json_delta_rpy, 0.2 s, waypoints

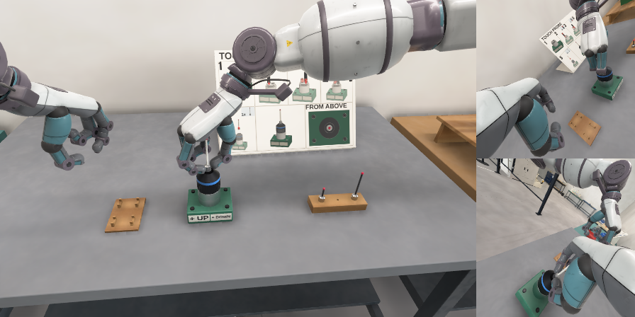R 758 57 968, 0 5 -100, -1 100 5, 3, tips 24 40 133, 28 72 136, 9 56 79. L 839 268 1015, 0 0 -100, -68 73 0, 13, tips 24 -35 133, 26 -82 136, 9 -55 93. Camera 298 224 1343, 72 -38 -58, -46 -89 1

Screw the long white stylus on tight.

{"right": {"position": {"x": -0.4, "y": 2.2, "z": -1.1}, "rotation": {"roll": -0.2, "pitch": -0.1, "yaw": 17.4}, "grip": 0.09, "thumb": {"thumb_x": 0.5, "thumb_y": -6.6, "thumb_z": 0.5}, "index": {"index_x": -0.5, "index_y": 7.0, "index_z": -1.0}, "middle": {"middle_x": 0.0, "middle_y": -0.5, "middle_z": 3.5}}, "left": {"position": {"x": 0.5, "y": 0.2, "z": -0.1}, "rotation": {"roll": 0.2, "pitch": -0.6, "yaw": 0.2}, "thumb": {"thumb_x": 0.1, "thumb_y": 0.7, "thumb_z": 0.4}, "middle": {"middle_x": -0.8, "middle_y": -0.2, "middle_z": 0.1}}}
